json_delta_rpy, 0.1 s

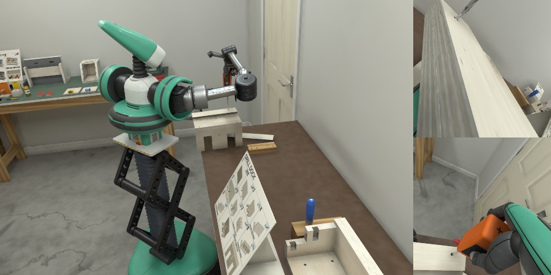R 520 -112 343, -5 9 -100, 89 45 0, 36, tips 14 22 124, 23 73 125, 6 72 125, -10 43 56, -22 42 51. L 391 -126 105, -71 -70 -4, -70 71 -2, 13, tips 13 -30 124, 21 -57 125, 4 -57 125, -13 -57 121, -28 -55 109. Base. Camera -924 -1190 971, 66 58 -48, 63 -78 -8

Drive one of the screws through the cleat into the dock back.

{"right": {"position": {"x": 0.5, "y": 0.8, "z": 0.3}, "rotation": {"roll": -0.1, "pitch": 0.1, "yaw": 0.0}, "grip": 0.22}, "left": {"grip": 0.00}}
